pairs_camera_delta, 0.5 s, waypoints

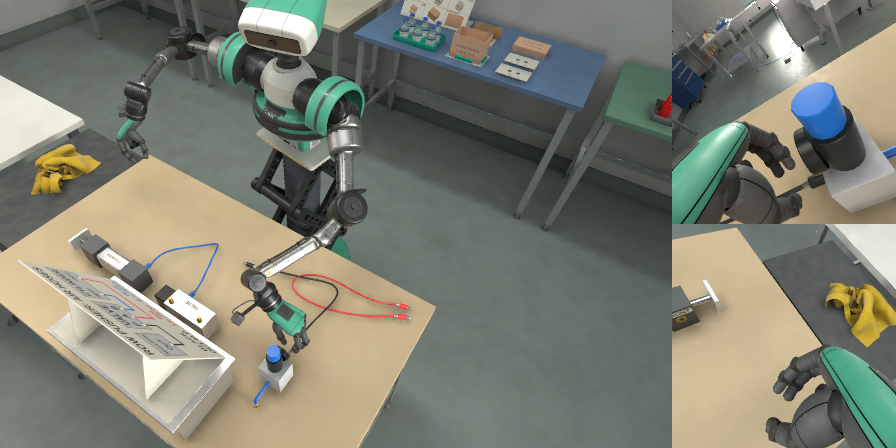R -672 -230 1484, 29 81 50, -95 21 22, 25, tips 15 27 124, 24 67 125, 6 67 125, -10 40 66, -22 40 59. L -125 329 1190, -1 75 66, -90 -30 32, 25, tips 15 -27 124, 24 -67 125, 6 -66 125, -10 -40 66, -22 -40 59. Base. Camera 1184, 4 -67 -74

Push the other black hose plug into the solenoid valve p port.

R: position x=+0 y=+0 z=+0 grip=-1 thumb thumb_x=+0 thumb_y=+0 thumb_z=+0 index index_x=+0 index_y=+0 index_z=+0 middle middle_x=+0 middle_y=+1 middle_z=+1 ring ring_x=+0 ring_y=+0 ring_z=+0 little little_x=+1 little_y=+0 little_z=-1 | L: position x=+35 y=-68 z=+5 rotation rx=+0.4 ry=+0.3 rz=-0.1 grip=+1 thumb thumb_x=+0 thumb_y=+0 thumb_z=+0 index index_x=+0 index_y=+0 index_z=+0 middle middle_x=+0 middle_y=-1 middle_z=+0 ring ring_x=+0 ring_y=+0 ring_z=+0 little little_x=+0 little_y=+1 little_z=+0
